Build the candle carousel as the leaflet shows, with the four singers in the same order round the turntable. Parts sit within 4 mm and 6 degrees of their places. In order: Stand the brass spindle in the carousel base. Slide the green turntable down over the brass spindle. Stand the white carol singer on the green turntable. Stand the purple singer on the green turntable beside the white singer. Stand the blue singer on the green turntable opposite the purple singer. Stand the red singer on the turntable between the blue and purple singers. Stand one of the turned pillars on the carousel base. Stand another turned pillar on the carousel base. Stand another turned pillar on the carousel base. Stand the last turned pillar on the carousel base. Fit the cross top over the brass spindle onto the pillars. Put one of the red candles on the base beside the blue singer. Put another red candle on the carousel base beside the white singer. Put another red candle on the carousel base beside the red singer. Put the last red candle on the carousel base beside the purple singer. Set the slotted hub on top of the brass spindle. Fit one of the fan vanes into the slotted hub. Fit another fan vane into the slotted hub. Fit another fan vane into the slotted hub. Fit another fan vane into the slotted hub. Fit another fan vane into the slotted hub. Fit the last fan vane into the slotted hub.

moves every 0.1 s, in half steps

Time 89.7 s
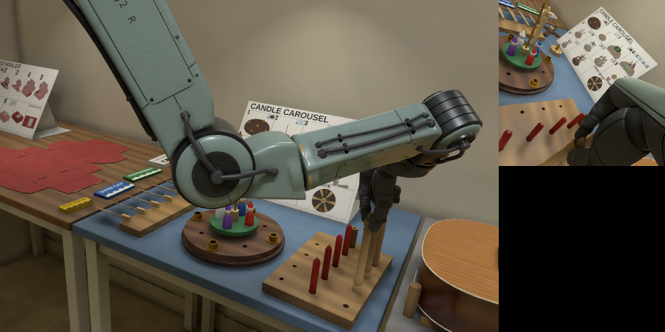C519 R566585427499600505487495599004t519539649i521572650m508552587r487549577e493543375

R498490501t501515496i502487496m500500496r500500497
R500478500m500500496r500500497
R501466502t502514496m500500496r500500497
R500456507m500500496r500501497
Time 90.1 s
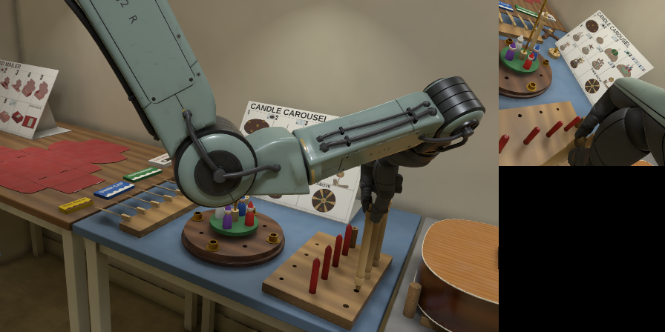C519 R565579427500600505487495599003t519540649i521572650m508552582r487549572e494543375

R497446518499498498500
R489430538500498496500m500500496r500501497
R479418556501498494500
R466424569m500501497r500501497
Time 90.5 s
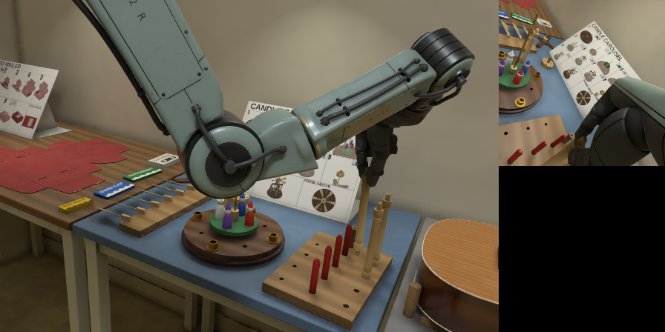C519 R562563437503600505485495599003t519540648i521572650m508553578r486550569e496541379

R452436578501498497500
R435462584
R424488589501498502500
R420510591
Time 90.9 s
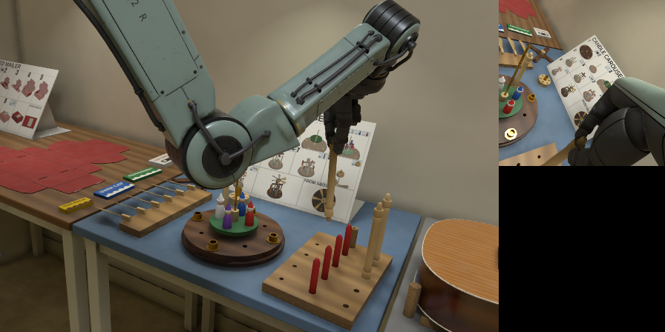C519 R547557456504600505484496599004t519540648i521572650m508554577r486551568e492542387

R420526594502498503500
R420538591500496504500
R424546586
R432546576502498503500
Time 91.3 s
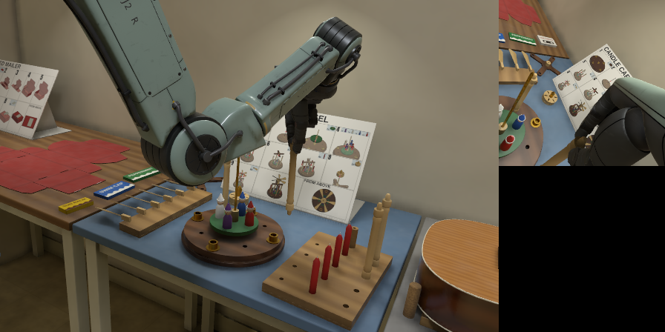C519 R530565476501600504482496598004t519540648i521572650m508554577r486551568e483544393

R441544564502498503500
R456542549
R468540535501500502500
R483536518
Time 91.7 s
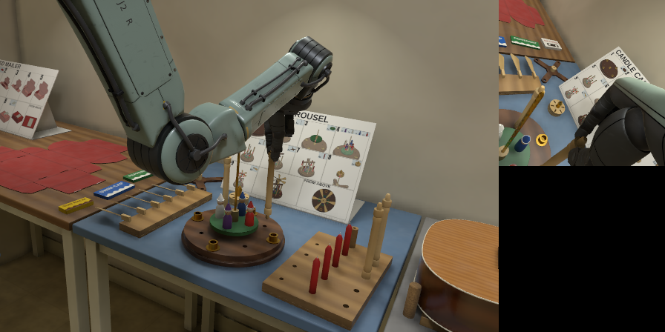C519 R521574486499600504481496598004t519540648i521572650m508554577r486551568e478545395

R494530506
R500518500t503513497m500501499r500501500
hold
hold
